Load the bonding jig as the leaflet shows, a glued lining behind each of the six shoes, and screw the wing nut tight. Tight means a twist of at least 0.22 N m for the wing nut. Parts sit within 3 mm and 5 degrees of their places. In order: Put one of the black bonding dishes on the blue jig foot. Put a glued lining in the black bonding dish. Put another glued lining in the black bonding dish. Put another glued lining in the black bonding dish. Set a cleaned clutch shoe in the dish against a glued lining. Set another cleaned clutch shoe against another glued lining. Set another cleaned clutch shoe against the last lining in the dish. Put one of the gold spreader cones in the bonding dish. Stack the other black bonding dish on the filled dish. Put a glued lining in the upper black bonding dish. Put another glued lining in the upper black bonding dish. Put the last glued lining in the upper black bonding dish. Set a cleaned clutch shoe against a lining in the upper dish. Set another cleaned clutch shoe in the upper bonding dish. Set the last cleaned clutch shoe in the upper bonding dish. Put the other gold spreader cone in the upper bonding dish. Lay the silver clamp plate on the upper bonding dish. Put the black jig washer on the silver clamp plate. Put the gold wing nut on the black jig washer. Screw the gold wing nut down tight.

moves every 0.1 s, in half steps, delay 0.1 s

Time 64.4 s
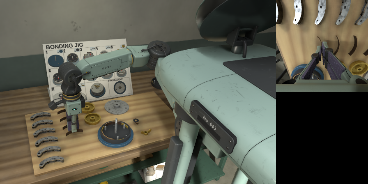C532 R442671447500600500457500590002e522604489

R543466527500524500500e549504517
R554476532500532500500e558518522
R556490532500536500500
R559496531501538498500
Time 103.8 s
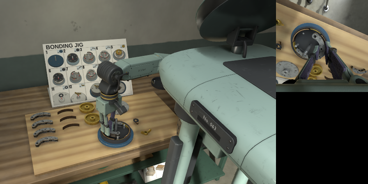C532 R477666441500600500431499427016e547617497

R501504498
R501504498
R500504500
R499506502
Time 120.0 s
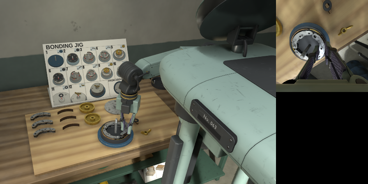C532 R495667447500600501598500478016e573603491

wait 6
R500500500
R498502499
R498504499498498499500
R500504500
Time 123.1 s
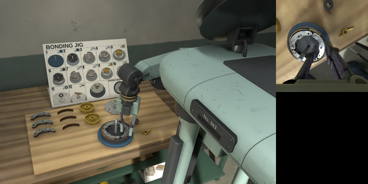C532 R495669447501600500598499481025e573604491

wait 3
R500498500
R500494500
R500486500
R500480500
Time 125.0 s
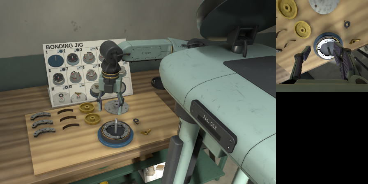C532 R473655461501600500600499497076e556602493

R437534540501484503500
R439534541501484503507
R450538534
R461546523502494501500
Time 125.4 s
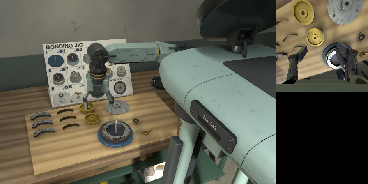C532 R461663469501600500600499507088e547607495

R470550516
R478548513
R488540508
R497530503
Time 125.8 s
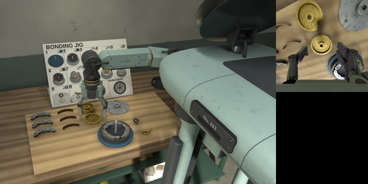C532 R456671472501600500600499509088e543611496

R500522500
R500516500
R498512499
R500508500
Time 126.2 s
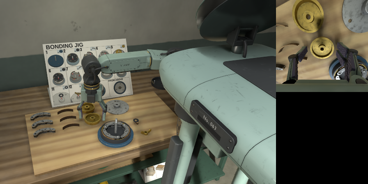C532 R456676472501600500600499508088e542613496

hold
hold
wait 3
R501500498500500500492
R501502496500500500474
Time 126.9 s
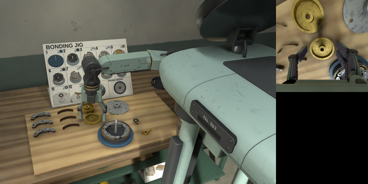C532 R456677472501600500600499508088e543613496

hold
hold
hold
hold
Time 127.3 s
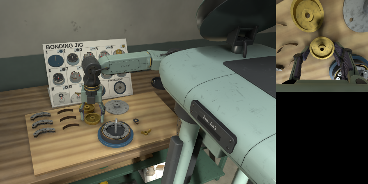C532 R456677472501600500600499508072e543614496

hold
hold
hold
hold
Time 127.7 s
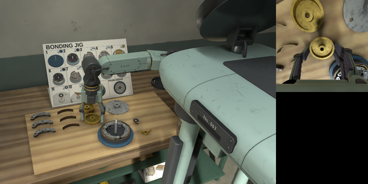C532 R456677472501600500600499508071e543614496

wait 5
R500498500
R500494500
R500484500
R500476500
R501468496
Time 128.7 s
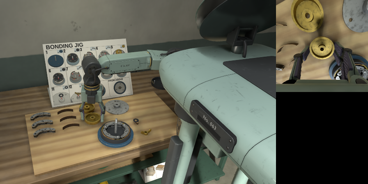C532 R456675472501600500600499508071e543612496

R507462492
R516448487e512482496
R527438480
R530436477
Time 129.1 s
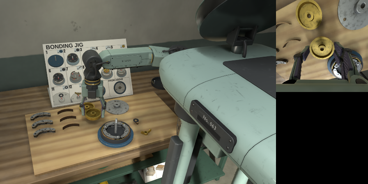C532 R458666470500600501600499509071e545608495

R533440474
R538452468
R544464463
R548470459
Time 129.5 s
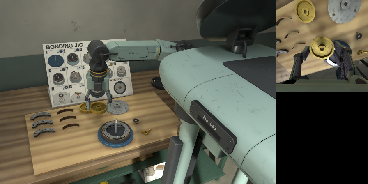C532 R466655464500600501600499508071e551602493

R551474456
R554486454
R556496455
R549504461e530504499
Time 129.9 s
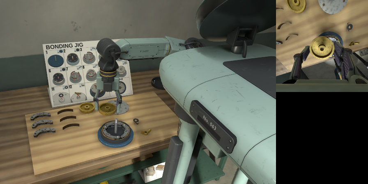C532 R477651455500600501600500508071e559599492

R541506466
R524508482
R509510493
R500508500
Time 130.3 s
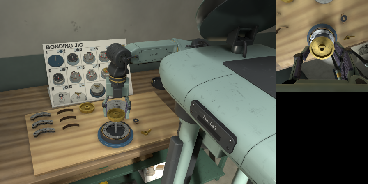C532 R484652449500600501600500508071e563600492

R497506501
hold
hold
hold
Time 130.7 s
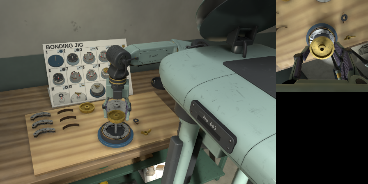C532 R484654449501600500600499508071e562601492

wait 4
R500500500
R500502500
R500504500
R500506500
R500506500
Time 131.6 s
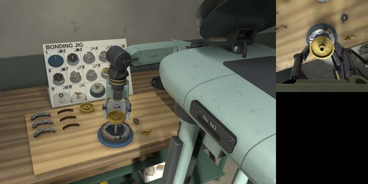C532 R484655449501600500600499508071e562601492

R500504500
R500502500
R500502500
hold
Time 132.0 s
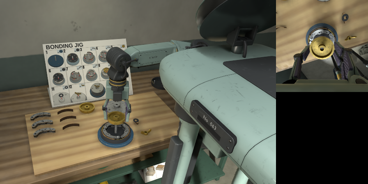C532 R484656449501600500600499508071e562602492

hold
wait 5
R500500500501500498500
R500502500
R501506498
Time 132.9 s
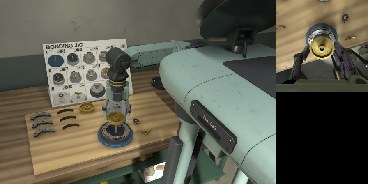C532 R484656449502600501600498508071e562601492

R503510499
R503512499
R500514500
R500518500
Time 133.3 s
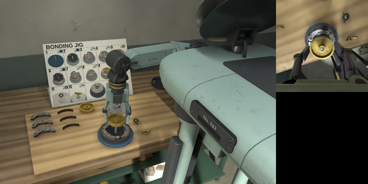C532 R484659449502600501600498508071e562602493

R501522498
R501534498
R501540498
R501528498
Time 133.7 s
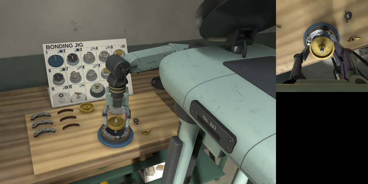C532 R484663449502600501600498508071e562603493

R501522498500498500500
R500518500e496516505
R500514500
R500510500
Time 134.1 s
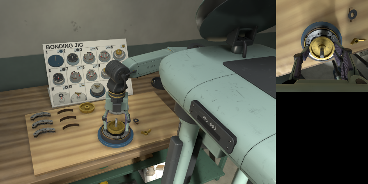C532 R484668449502600501600498509071e561606494

R500508500
R500506500
R500504500
hold
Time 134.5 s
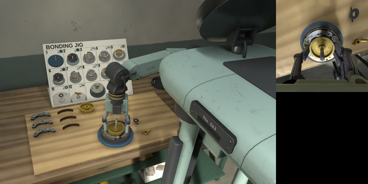C532 R484670449501600501600499509071e561607494

R500504500
hold
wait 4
R500504500501496498500
R500504500501492498500
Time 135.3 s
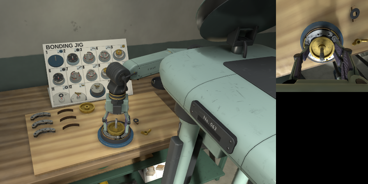C532 R484670449501600501599499510071e561608494

R500504500501490498500
R501502498500488496500
hold
hold
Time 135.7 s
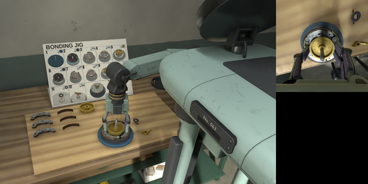C532 R484670449501600501599499516071e561608495

R501504498501504498500
R501504498501512498500
R501504498501516498500
R500504500499518497500
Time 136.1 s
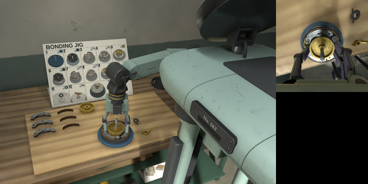C532 R484670449501600501599499510071e561607494

hold
hold
R500504500501496498500
R502504501501490498500
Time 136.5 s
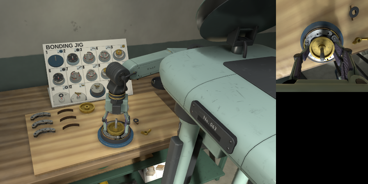C532 R484670449501600500600499506071e561607494

R502504501501490498500
hold
hold
R501504496
R502504494
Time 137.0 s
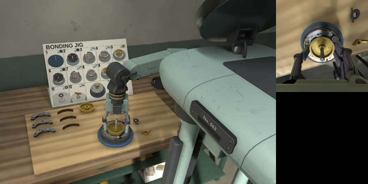C532 R484670449500600501600499510071e562607494

hold
hold
R503504499
R504504500
R504504501
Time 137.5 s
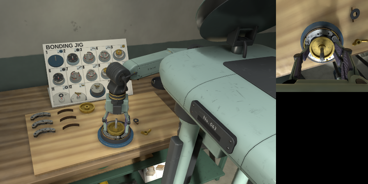C532 R484670449500600501600500510071e562607494

R503504503
R501504503
R499504504
R497502501
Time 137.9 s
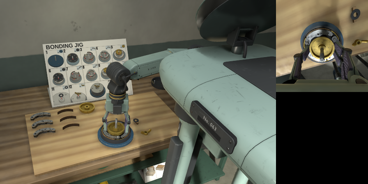C532 R484670449500600500599500511071e562608494

hold
R499502497
R500502496
R501502496
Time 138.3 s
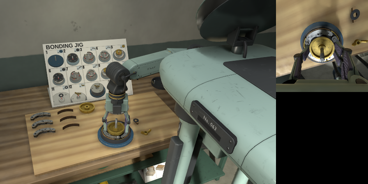C532 R484670449501600500599499511071e561607494

hold
hold
R502502501
hold
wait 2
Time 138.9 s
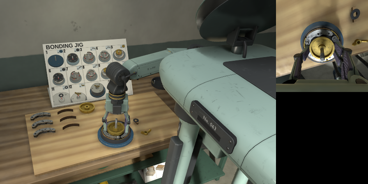C532 R484670449501600500599499510071e561607494

R504502500
R507502498
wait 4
R504502500
R502502501
R499502504
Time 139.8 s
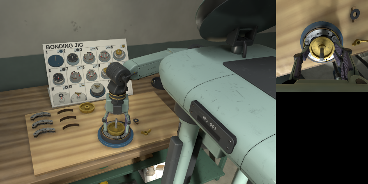C532 R484670449501600500599499511071e562607494

R498502506
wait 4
R499502502
R500502500
R499502497
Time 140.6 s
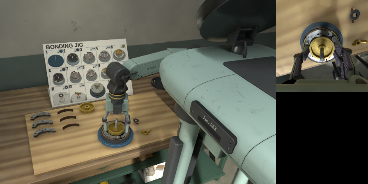C532 R484670449501600500599499511071e562607494

R498502495
hold
hold
hold
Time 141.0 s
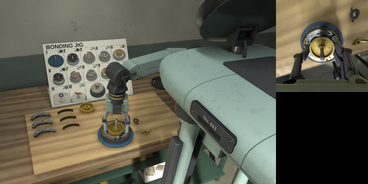C532 R484670449501600501599499510071e561607494

hold
R500502500
R502502501
R503502503
hold
R502502501
hold
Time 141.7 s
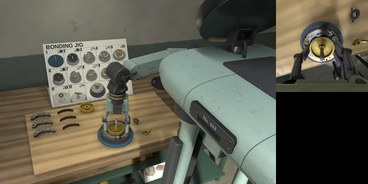C532 R484670449501600500599499511071e562607494

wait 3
R500504500
hold
R500506500
R500508500
hold
R500510500
hold
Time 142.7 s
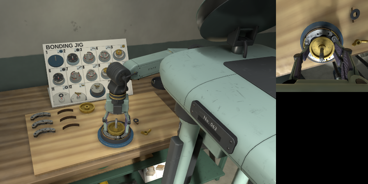C532 R484670449500600500599500511071e562607494

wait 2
R498508499
R498504499
R498500499
R500500500501500496514
R500500500501500498504
R500500500501500498509
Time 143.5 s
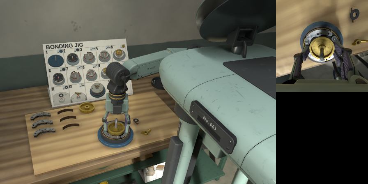C532 R484670449502600501599498511073e561607494

hold
R499500502500500500500
hold
hold
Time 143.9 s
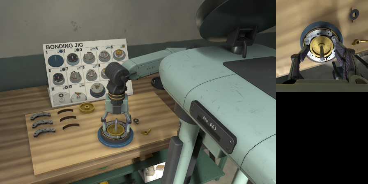C532 R484670449502600501599498511080e561607494

hold
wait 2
R501496498
R501490498
R500482500
